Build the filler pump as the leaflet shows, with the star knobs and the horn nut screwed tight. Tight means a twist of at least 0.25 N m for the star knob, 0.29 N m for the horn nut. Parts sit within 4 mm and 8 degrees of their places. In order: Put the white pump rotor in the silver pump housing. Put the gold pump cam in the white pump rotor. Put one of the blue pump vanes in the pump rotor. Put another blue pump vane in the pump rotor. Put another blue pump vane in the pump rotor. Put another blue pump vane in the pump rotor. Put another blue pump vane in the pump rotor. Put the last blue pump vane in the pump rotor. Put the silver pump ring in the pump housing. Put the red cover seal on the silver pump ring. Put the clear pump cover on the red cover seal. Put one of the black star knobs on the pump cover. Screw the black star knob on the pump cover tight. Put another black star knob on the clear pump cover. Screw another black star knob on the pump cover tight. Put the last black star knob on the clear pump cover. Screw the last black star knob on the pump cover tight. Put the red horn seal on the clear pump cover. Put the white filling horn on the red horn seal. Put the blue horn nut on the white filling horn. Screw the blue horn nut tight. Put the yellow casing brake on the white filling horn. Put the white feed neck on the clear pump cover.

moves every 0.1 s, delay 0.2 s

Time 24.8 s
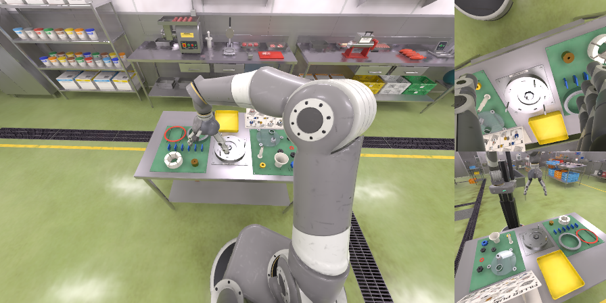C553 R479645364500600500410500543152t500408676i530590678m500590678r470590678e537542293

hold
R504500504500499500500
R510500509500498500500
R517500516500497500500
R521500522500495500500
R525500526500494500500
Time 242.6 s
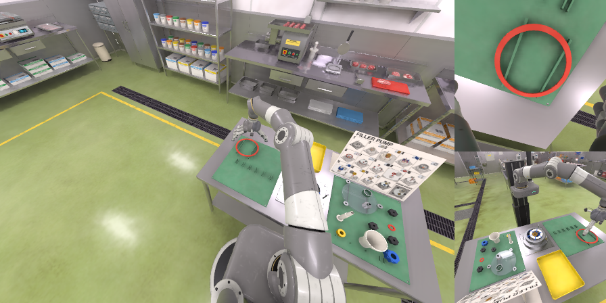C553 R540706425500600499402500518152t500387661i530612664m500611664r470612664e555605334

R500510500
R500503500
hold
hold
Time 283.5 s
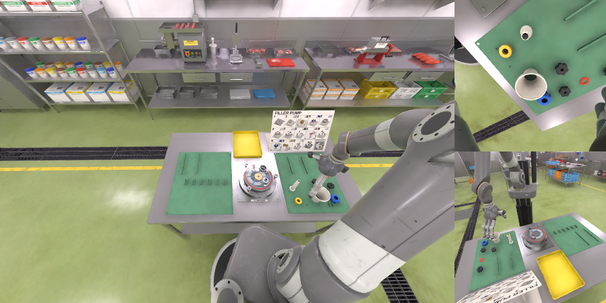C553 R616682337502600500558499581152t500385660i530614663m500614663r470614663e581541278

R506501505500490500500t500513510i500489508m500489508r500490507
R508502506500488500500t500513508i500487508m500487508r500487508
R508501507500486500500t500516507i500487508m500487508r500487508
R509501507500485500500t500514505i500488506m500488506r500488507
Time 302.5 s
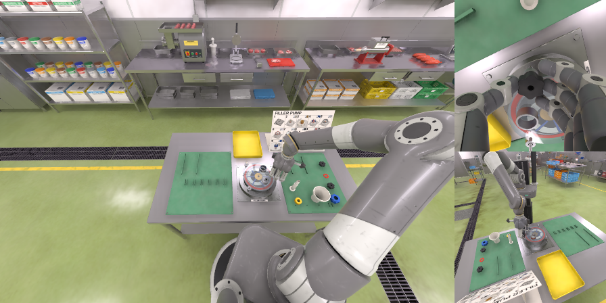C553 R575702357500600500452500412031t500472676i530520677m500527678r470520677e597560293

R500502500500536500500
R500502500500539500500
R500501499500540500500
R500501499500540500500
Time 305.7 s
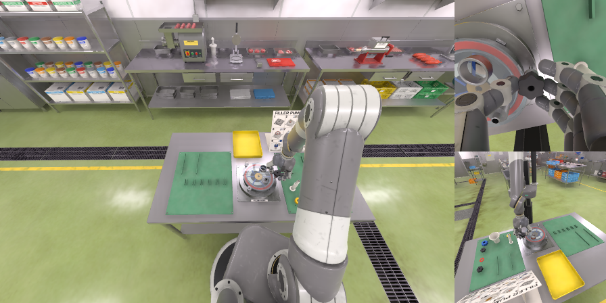C553 R573702357500600501588501452031t500473676i530520677m500528678r470520677e550551305

R500501500500522500500
R500501500500511500500
R500501500500503500500
hold
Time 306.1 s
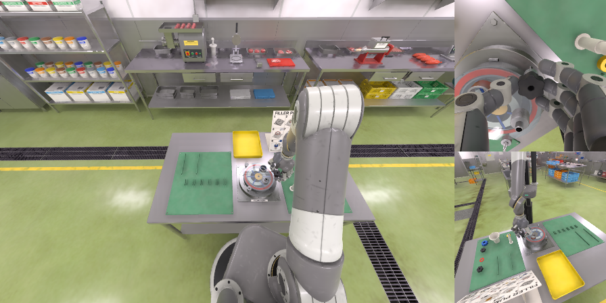C553 R573702357500600501561500421031t500473676i530520677m500528678r470520677e546552306

hold
R499501500500507500500
R500501500500517500500
R500501500500526500500
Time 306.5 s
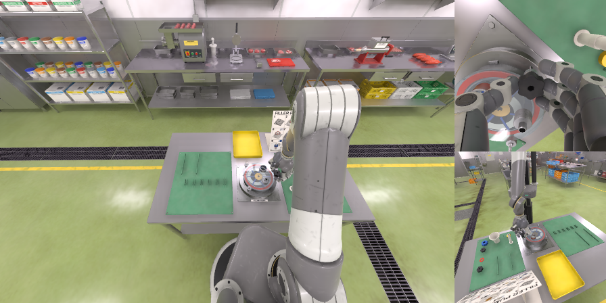C553 R573702357500600501559500419031t500473676i530520677m500528678r470520677e545552306

R500502500500533500500
R500502500500536500500
R500501500500536500500
R500501499500536500500
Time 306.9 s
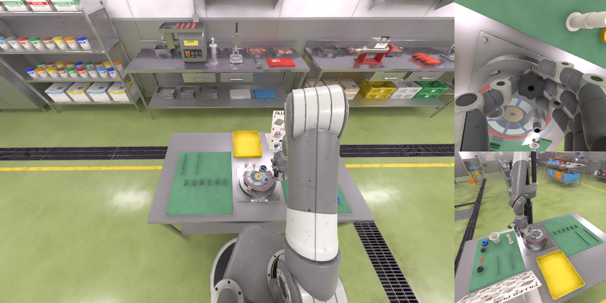C553 R574702357500600501519500402031t500473676i530520677m500528678r470520677e539554308

R500501499500535500500
R500501500500529500500
R500501500500521500500
R499501500500511500500e498502501
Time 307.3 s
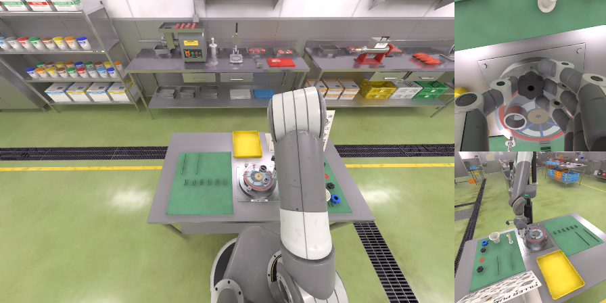C553 R574702357500600500466501406031t500472676i530520677m500527678r470520677e532557309

hold
hold
Rt500505499m500493499
Rt500502500m500498500
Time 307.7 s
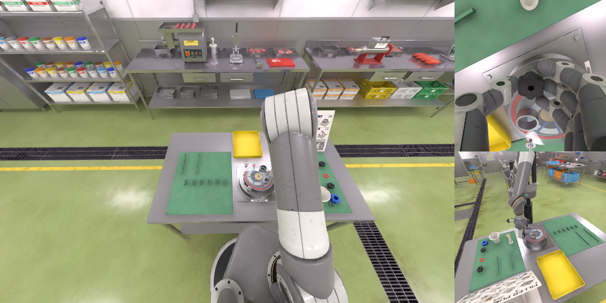C553 R574702357501600500453501412031t500472676i530520677m500527678r470520677e531557309

Rt500499500i500501500m500501500r500501500
Rt500498500i500503500m500502500r500503500
Rt500496500i500504500m500503500r500504500
Rt500496500i500505500m500504500r500505500
Rt500492500i500512501m500507500r500511501
Ri500511501m500504500r500511501
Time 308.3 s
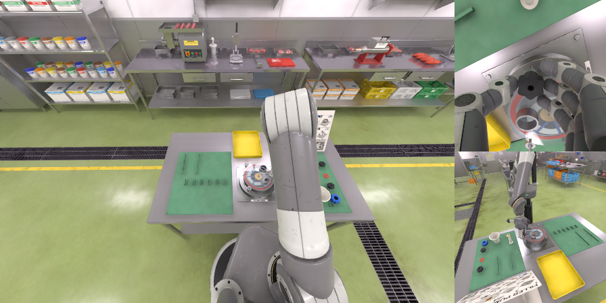C553 R574702357500600500453500412039t500469676i530524677m500531678r470524677e531557309

hold
Ri500504501
hold
Rr500501500
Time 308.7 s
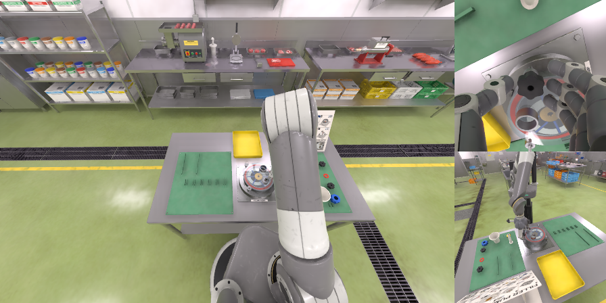C553 R574702357500600500454500411049t500462676i530535678m500535678r470535678e532557309

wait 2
R500500500500490500500
R500500500500477500500
R501500500500463500500
R501500499500454500500
R500499500500450500500
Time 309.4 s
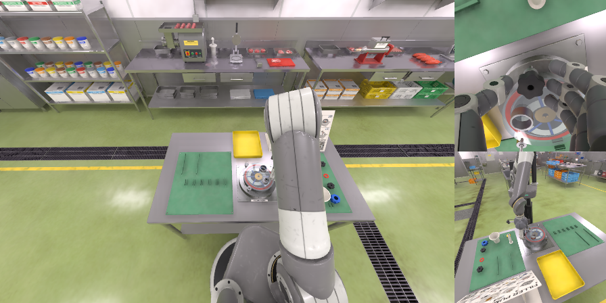C553 R574702357500600500476500403049t500462676i530535678m500535678r470535678e536556308

R500499500500449500500
R500500500500449500500
R499500499499449500500
R499500499499449500500
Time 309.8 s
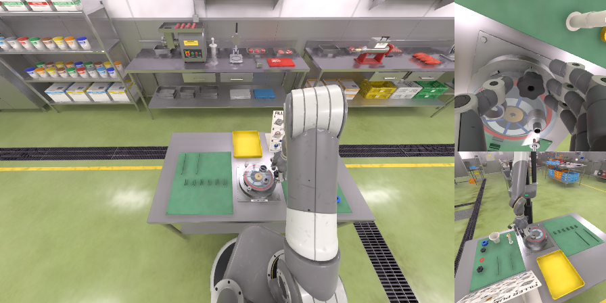C553 R573702357500600501551500414049t500462676i530535678m500535678r470535678e545553306

R500499499500450501500
R500499499500450501500
R501500500500449500500
R500500500500449500500e524499495
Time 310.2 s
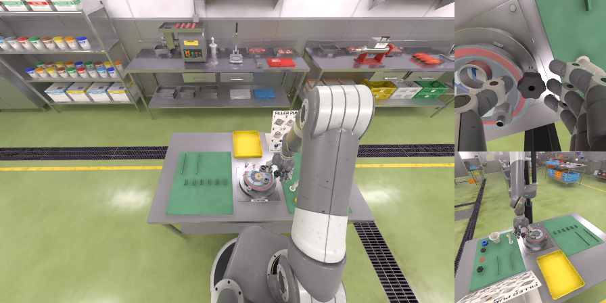C553 R573702356500600500597500475049t500462676i530535678m500535678r470535678e554551304

R500500500500450501500
R501500499500450501500
R501500499500450500500
R500500499500449500500
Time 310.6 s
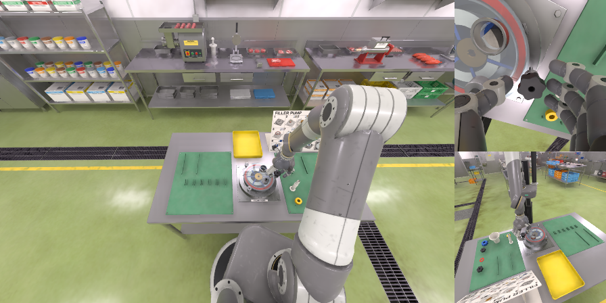C553 R573702356500600500586500551049t500462676i530535678m500535678r470535678e563551302

R500500500499449500500
R501500500499450500500
R501499500500450500500
R500499499500450501500
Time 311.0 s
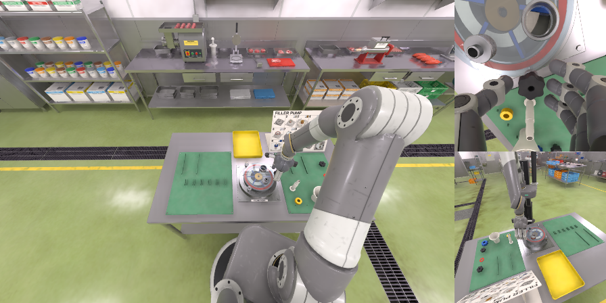C553 R574702355500600500525500597049t500462676i530535678m500535678r470535678e571551300

R500500499500449501500
R501500500500449500500
R500500501500450500500
R500500500500450500500
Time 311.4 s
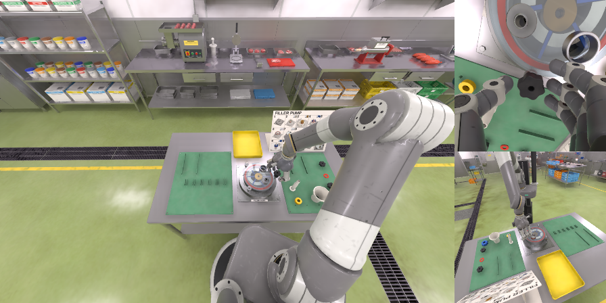C553 R574702355500600500449500586049t500462676i530535678m500535678r470535678e579553298

R501500500500449500500
R501500500500449500500
R500500501500450500500
R500500501500449500500
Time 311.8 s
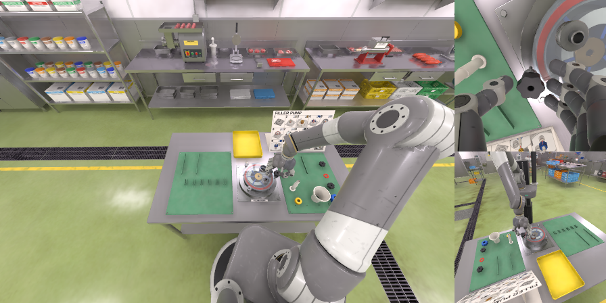C553 R575702356500600500403500525049t500462676i530535678m500535678r470535678e587555296

R500500501500449500500
R500500500500450500500
R500500501500451500500
R499500500500460500500
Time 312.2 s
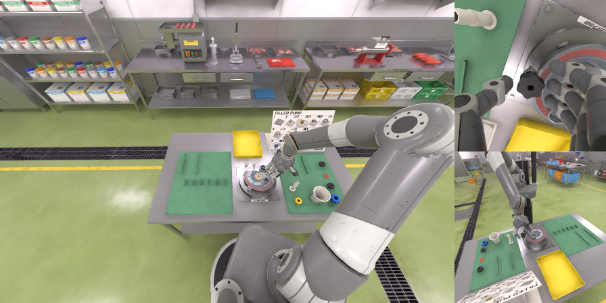C553 R575702357500600500414500449049t500462676i530535678m500535678r470535678e594558294

R499500500500472500500
R500500500500485500500
R500500500
hold
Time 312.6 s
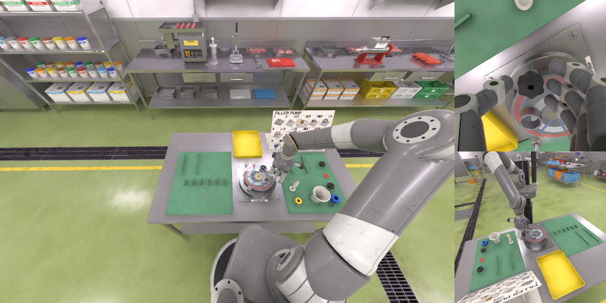C553 R574702357500600500452500412049t500462676i530535678m500535678r470535678e597560293

hold
Rt500509500i500491500m500491500r500492501
Rt500512500i500487500m500488500r500489501
Rt500512500m500489500r500489500
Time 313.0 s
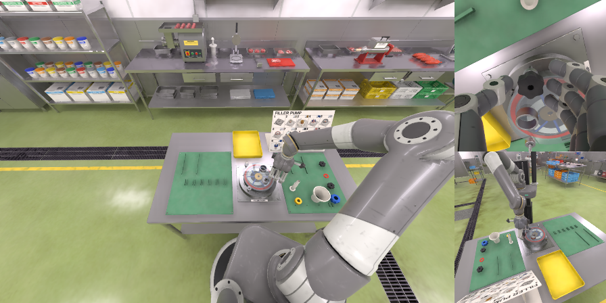C553 R574702357500600500453500412046t500464676i530533678m500533678r470533678e598560293

Rt500503499i500499499m500499499r500499499
Rt500503498i500501499m500498499r500501499
Rt500506497i500500499m500496498r500500499
hold
Rt500507498i500496499m500493498r500497499
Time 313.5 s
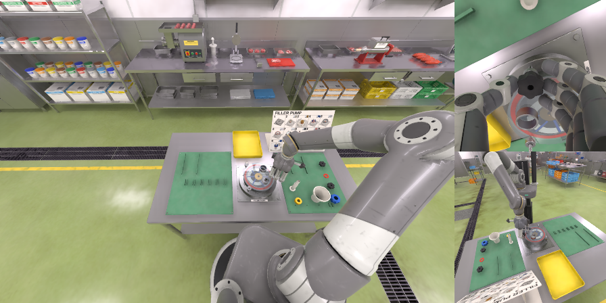C553 R574702357500600500453500412032t500472675i530525677m500528678r470525677e598560293

hold
Rr500498500
hold
Rr500499500
Rt500507498
R499499499
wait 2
R499498499500509500500
R500498499500521500500
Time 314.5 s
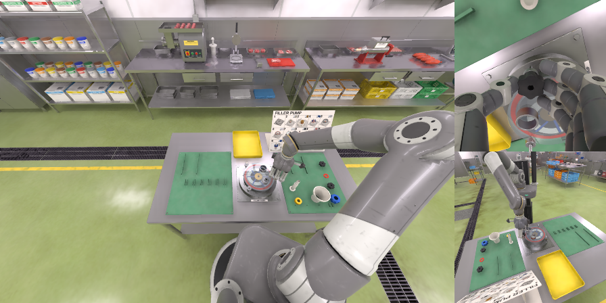C553 R574702357500600500453500412032t500472675i530522677m500528678r470523677e597560293

R500499499500533500500e494496501
R500499499500541500500
R500498499500545500500
R500498499500546500500
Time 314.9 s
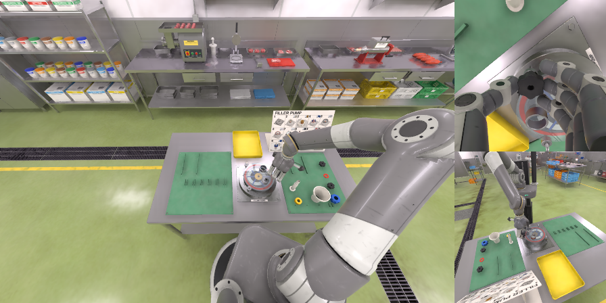C553 R575702357500600500424500435032t500472675i530522677m500528678r470523677e595559294

R499499499500546500500
R499498499500546500500
R499498499500545500500
R499499499500545500500
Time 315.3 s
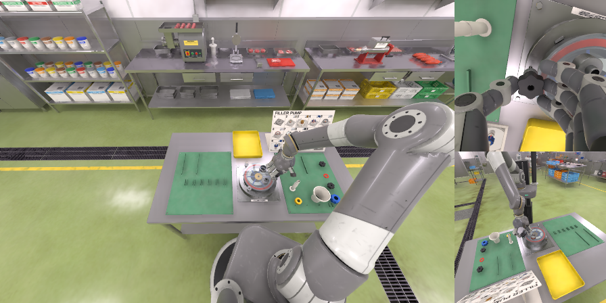C553 R575702356500600500400500491032t500472675i530522677m500528678r470523677e590556295

R499498499500545500500
R499498499500545500500
R499499499500545500500
R498499499500545500500
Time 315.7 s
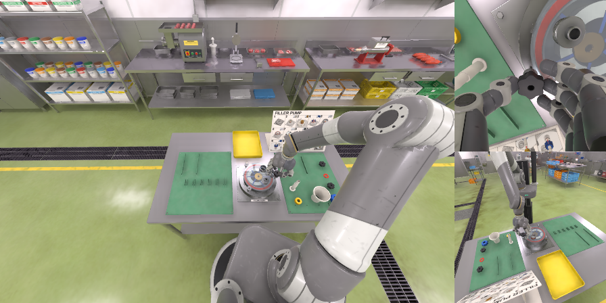C553 R575702355500600500423500564032t500472675i530521677m500528678r470523677e581553297

R498499499499545500500r500499500
R498499499499545500500m500492498
R498498500500545500500
R498499500500545499500
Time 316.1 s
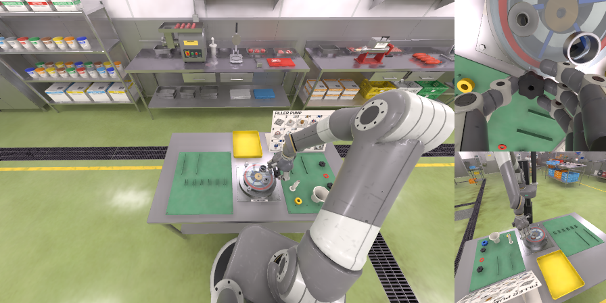C553 R574702355500600500473500596032t500473675i530521677m500528678r470523677e576552299

R499499500500545500500
R499499500500546500500
R499499500500545500500e486499503
R499499500500545500500
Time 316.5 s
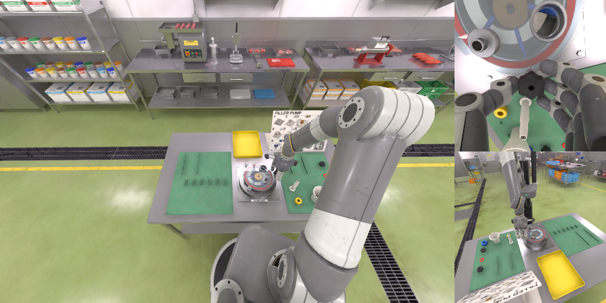C553 R573702355500600500549500587032t500473675i530521677m500528678r470522677e567551301

R500499500500545500500
R500499500500545500500
R500499500500546500500
R500499500500545500500
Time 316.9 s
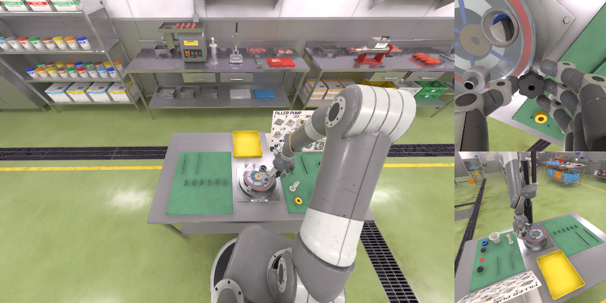C553 R573702355500600500594500535032t500473675i530521677m500528678r470522677e560550302

R500499500500545500500
R500500500500545500500
R500500500500545500500
R500500500499545500500
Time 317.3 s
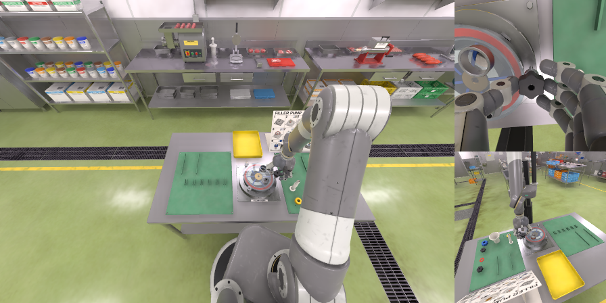C553 R573702356500600500597501475032t500473675i530521677m500528678r470522677e554551304

R500500500499545500500
R501500500500545499500e483503503
R500500500500545499500
R500500499500545500500
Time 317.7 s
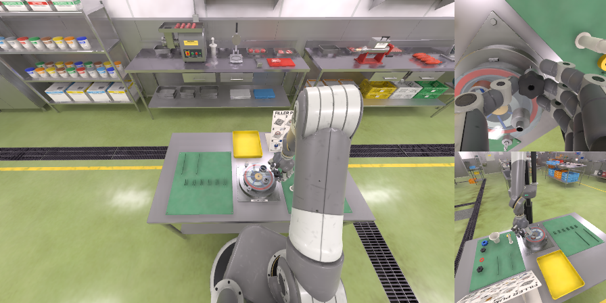C553 R573702357500600500551500414032t500473675i530521677m500528678r470522677e544553306

R501500499500545500500
R501500499500543500500
R500500499500535500500
R500500499500525500500
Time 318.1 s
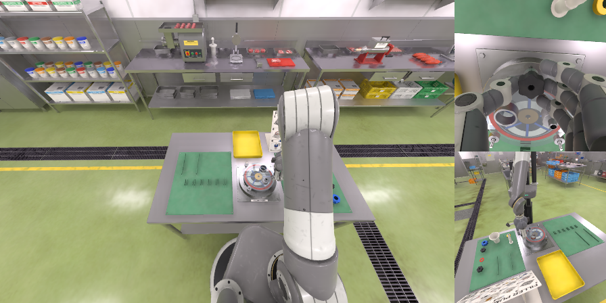C553 R574702357500600500483500401032t500473675i530521677m500528678r470522677e536556308

R500500499500513499500
hold
R500500499500500500500
hold
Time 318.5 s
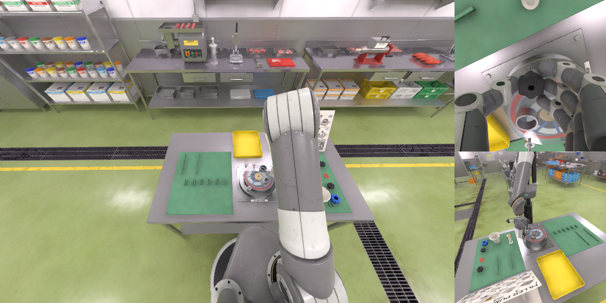C553 R574702357501600500453500412032t500473675i530521677m500528678r470522677e532557309

Rt500505499m500494499
Rt500502500m500498500
Rt500499500i500501500m500501500r500501500
Rt500498500i500502500m500502500r500503500
Rt500497500i500504500m500503500r500504500
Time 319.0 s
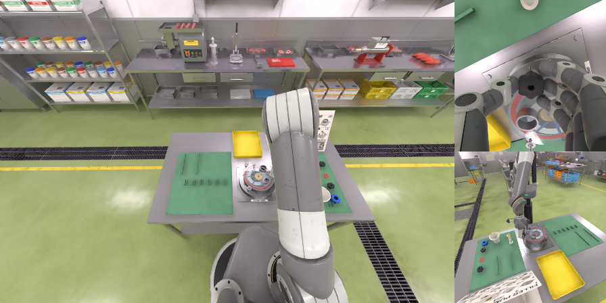C553 R575702357500600500453500412033t500472676i530522677m500529678r470522677e532557309

Rt500496500i500505500m500505500r500505500
Rt500491500i500510501m500506500r500510501
Rt500493500i500510501r500509501
Rr500507501
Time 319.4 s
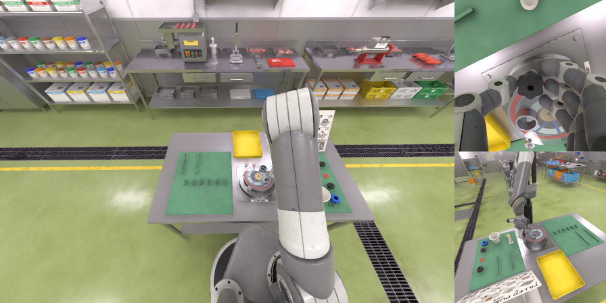C553 R574702357500600500453500411043t500467676i530528677m500534678r470528677e532557309

hold
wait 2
Rr500501500
R500499500500499500500
R499499500500490500500
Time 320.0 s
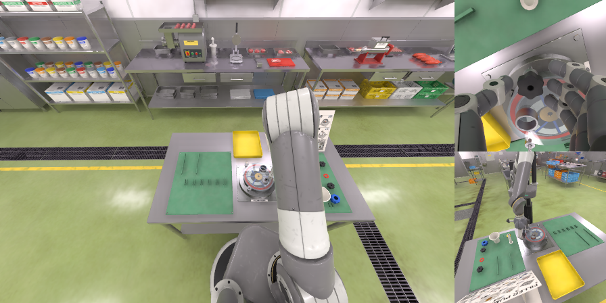C553 R574702357500600500454500411050t500462676i530535678m500536678r470535678e532557309

R499500500500478500500
R500501500500464500500
R500500500500453500500
R500499500500450500500
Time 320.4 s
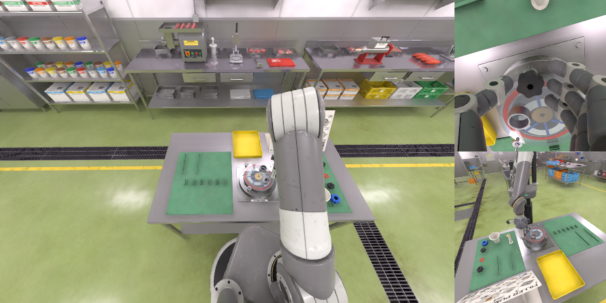C553 R574702357500600500485500401050t500462676i530535678m500536678r470535678e536555308

R500499500500449500500
R499499500500449500500
R500500500500449501500e525494495
R500500499500449501500
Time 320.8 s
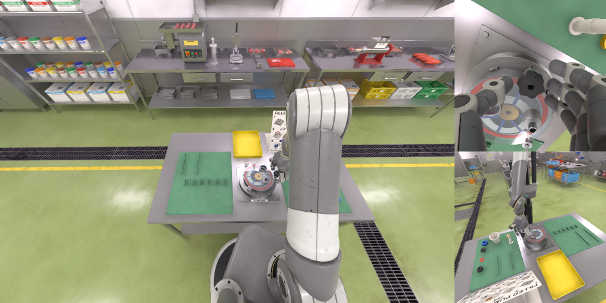C553 R573702357501600500559500419050t500462676i530535678m500536678r470536678e545552306

R501499499500450500500
R500499499500450500500
R499500499500449500500
R500500500500449500500
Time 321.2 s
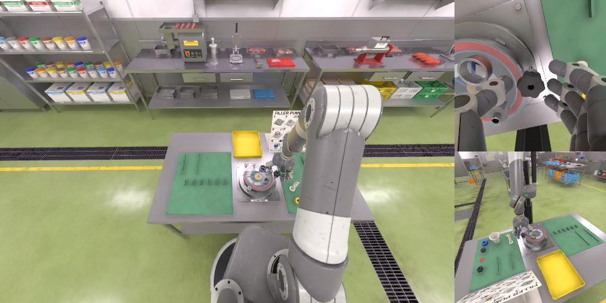C553 R573702356500600500599500484050t500462676i530535678m500536678r470536678e555551304

R501500500499450500500
R501500499499450500500
R500500499500450501500e524501494
R500500499500450501500
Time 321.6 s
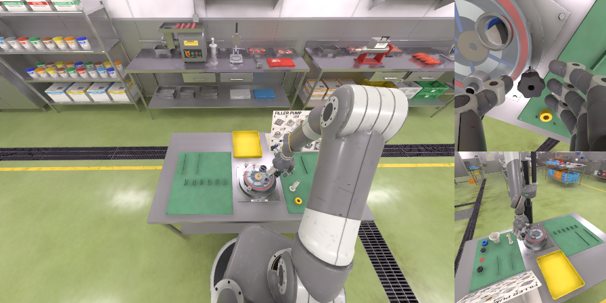C553 R573702355501600500581500559050t500462676i530535678m500536678r470536678e562550302

R501500500500449500500
R500500500500449500500
R500500500500450500500
R501500499500450500500
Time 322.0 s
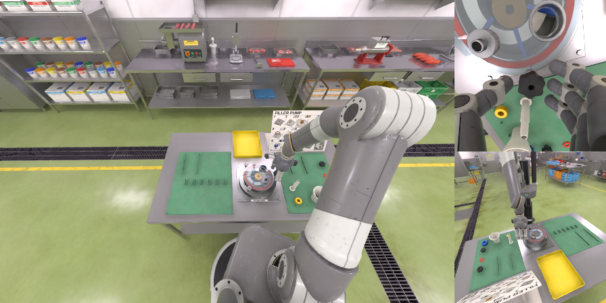C553 R574702355500600500515500599050t500462676i530535678m500536678r470536678e572551300

R501500500499449500500
R501500500499449500500
R501500501500450501500
R501500500500450501500
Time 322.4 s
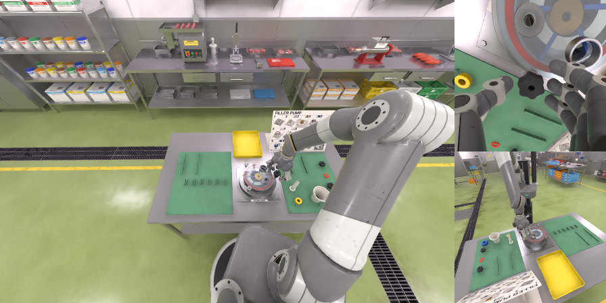C553 R575702355501600500441501581050t500462676i530535678m500536678r470536678e579553298

R501500500500449500500
R500500500500449500500
R499500500500450500500
R500500501500450500500
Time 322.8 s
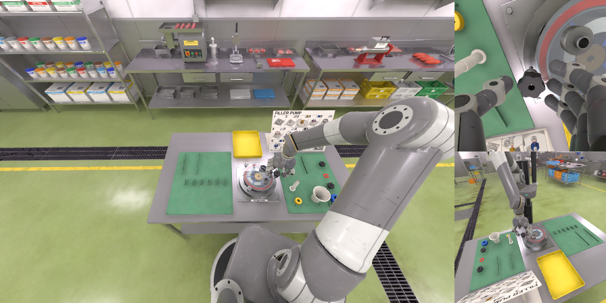C553 R575702356500600500401500515050t500462676i530535678m500536678r470536678e588555296

R500500501500449500500
R500500500500449500500
R500500500500451500500
R499500500500461500500
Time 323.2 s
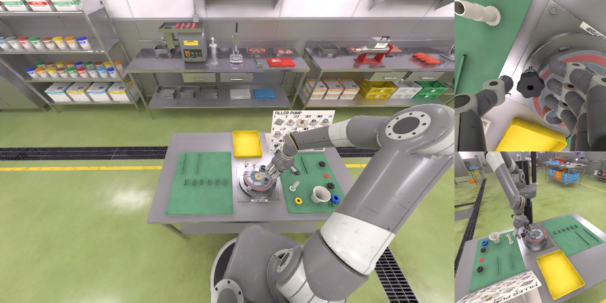C553 R575702357500600500419500441050t500462676i530535678m500536678r470536678e594558294

R499500501500472500500e511506498
R500500500500485500500
hold
hold
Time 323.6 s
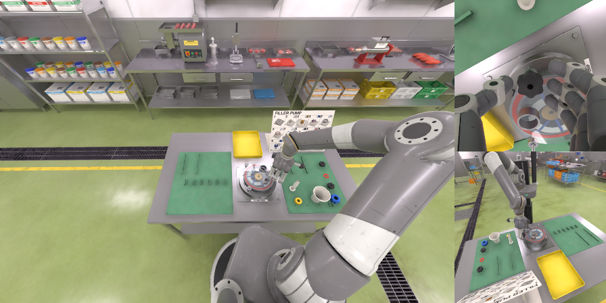C553 R574702357500600500453500412050t500462676i530535678m500536678r470536678e599561293

R499500500500500500500
hold
Rt500504500i500497500m500495499r500496500
Rt500512500i500489500m500487499r500488500
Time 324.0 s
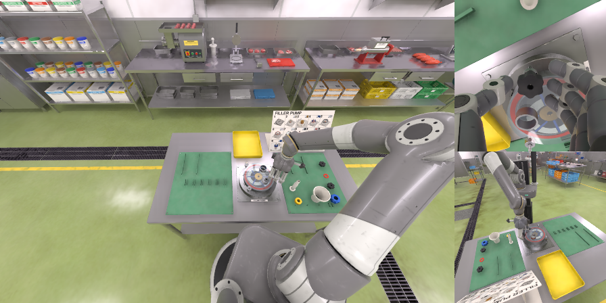C553 R574702357500600500454500411050t500462676i530535678m500536678r470536678e599561293

Rt500512500m500488500r500488500
Rt500501500i500500501m500499500r500499500
Rt500502499i500501500m500500499r500501500
Rt500505498i500500499m500497499r500500499
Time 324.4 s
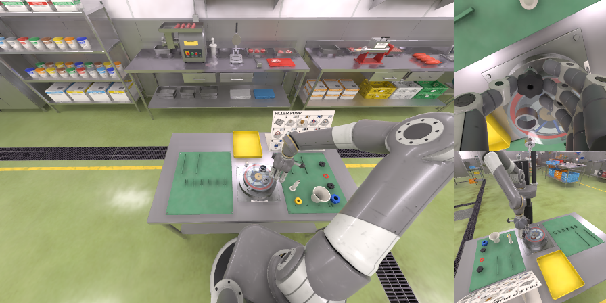C553 R574702357500600500453500412034t500470676i530526678m500528678r470526678e599561293

Rt500510498i500495499m500494499r500495499
hold
Rt500507498
Rt500507498i500498500m500493499r500498500
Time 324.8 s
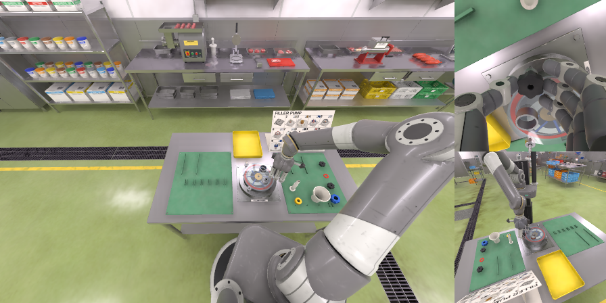C553 R574702357500600500453500412032t500472675i530525677m500528678r470525677e599561293

Rt500508498i500498500r500498500
R500500499500502500500
R500500499500510500500m500492498
R500500499500520500500
R500500499500532500500
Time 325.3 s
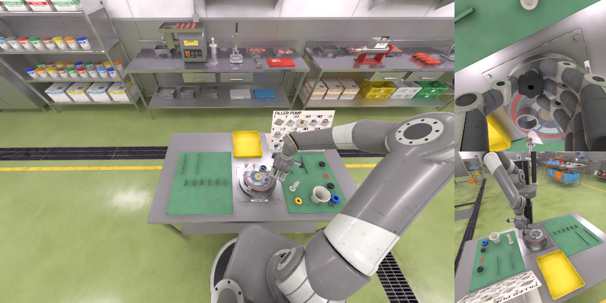C553 R574702357500600500451500413032t500473676i530522677m500528678r470522677e598561293

R500500499500541500500
R500500499500545500500
R500500499500546500500
R500500499500546500500
